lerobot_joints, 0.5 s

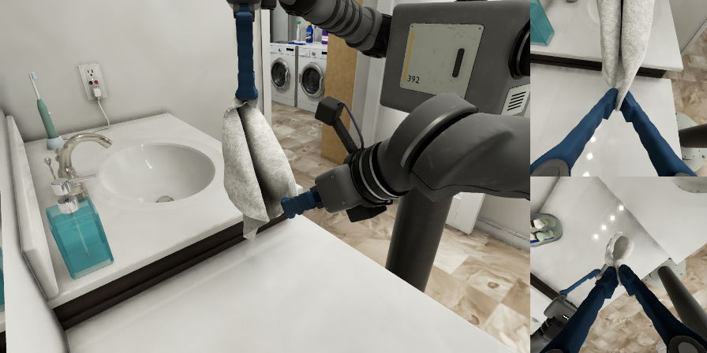R joints 109 -3 -85 40 -126 127 30, 643 33 1187, 7 6 -100, -48 -87 -9, 3. L joints 71 46 -65 83 -87 78 -80, 628 144 1025, 12 -77 -63, -99 -11 -6, 2. Camera 873 480 1301, -44 -76 -47, -86 51 -3
{"right_j1.pos": 108.6, "right_j2.pos": -3.3, "right_j3.pos": -84.8, "right_j4.pos": 40.4, "right_j5.pos": -125.7, "right_j6.pos": 126.7, "right_j7.pos": 29.9, "right_grip.pos": 2, "left_j1.pos": 71.1, "left_j2.pos": 46.3, "left_j3.pos": -65.2, "left_j4.pos": 82.8, "left_j5.pos": -86.8, "left_j6.pos": 77.7, "left_j7.pos": -80.4, "left_grip.pos": 2}

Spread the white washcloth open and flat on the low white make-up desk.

{"right_j1.pos": 96.7, "right_j2.pos": -4.2, "right_j3.pos": -77.1, "right_j4.pos": 32.2, "right_j5.pos": -126.5, "right_j6.pos": 101.0, "right_j7.pos": 27.3, "right_grip.pos": 0, "left_j1.pos": 88.2, "left_j2.pos": 38.9, "left_j3.pos": -77.6, "left_j4.pos": 65.1, "left_j5.pos": -104.0, "left_j6.pos": 88.7, "left_j7.pos": -87.3, "left_grip.pos": 0}
